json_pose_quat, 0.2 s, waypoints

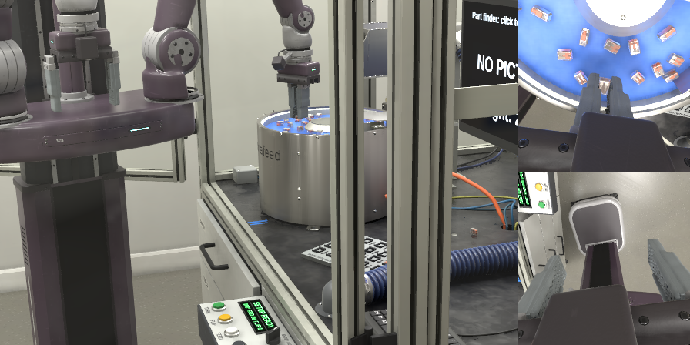R 336 -93 402, 0 0 -100, 0 -100 0, 94. L 60 509 259, 0 0 -100, 95 30 0, 12. Base. Camera 1789 -535 673, -85 46 -27, 48 88 -4
{"right": {"position": [0.336, -0.093, 0.402], "rotation": [0.001, 1.000, 0.000, 0.000], "gripper": 0.094}, "left": {"position": [0.060, 0.509, 0.259], "rotation": [0.001, -0.591, -0.806, 0.001], "gripper": 0.012}, "base": [0.000, 0.000, 0.000]}

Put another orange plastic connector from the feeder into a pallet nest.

{"right": {"rotation": [0.000, 1.000, 0.000, 0.000]}, "left": {"position": [0.096, 0.503, 0.280], "rotation": [0.001, -0.592, -0.806, 0.002], "gripper": 0.009}}
